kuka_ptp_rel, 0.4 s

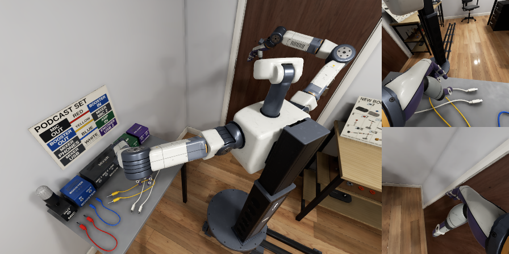R joints -10 127 30 102 112 -64 31, 516 -341 452, 0 0 -100, 100 0 0, 96, tips 15 -12 123, 21 106 124, 4 106 125, -13 107 122, -28 104 102. L joints 13 102 -46 93 120 -99 -117, 201 562 112, -41 20 -89, 44 90 0, 14, tips 15 -26 124, 15 -67 125, 6 -44 74, -10 -40 66, -21 -39 59. Torso joints 650. Base. Camera -331 564 939, 66 -33 -68, -45 -89 0

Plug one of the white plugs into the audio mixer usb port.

R: PTP_REL {A1 0.06, A2 -0.11, A3 -0.05, A4 0.01, A5 -0.03, A6 -0.02, A7 -0.06}
L: PTP_REL {A1 -3.48, A2 -1.89, A3 -5.18, A4 -1.74, A5 -8.72, A6 4.85, A7 -9.35}
